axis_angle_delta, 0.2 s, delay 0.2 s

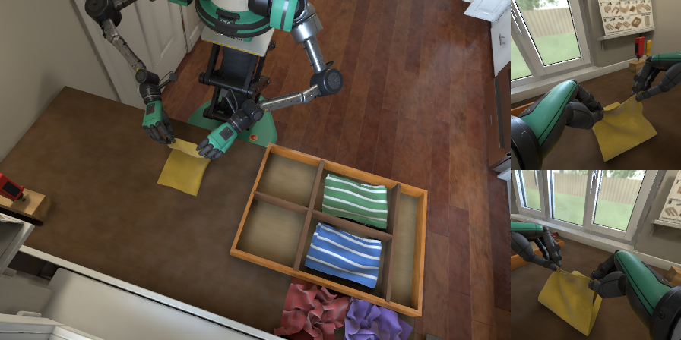R 575 -45 848, 26 56 -78, 91 11 39, 0, tips 16 39 125, 21 51 126, 2 50 126, -12 47 122, -28 49 109. L 579 65 847, 25 -57 -78, -92 12 -38, 0, tips 16 -39 124, 22 -49 125, 5 -51 126, -13 -47 122, -28 -49 109. Base. Camera 1083 352 1764, -47 -8 -88, -30 95 7

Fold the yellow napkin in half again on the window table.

right position: 2.3 0.0 -1.1; rotation: -0.02 1.00 0.00 8.0; thumb: 0.3 3.1 -1.4; index: -0.2 -2.0 -0.9; middle: 0.3 -1.0 -0.5; little: 0.0 0.0 0.0
left position: 2.3 -0.1 -1.0; rotation: 0.04 1.00 -0.01 7.9; thumb: 0.3 -2.9 -1.4; index: -0.3 1.7 -0.8; middle: 0.0 0.9 -0.5; ring: 0.0 -0.1 0.0; little: 0.0 -0.1 0.0
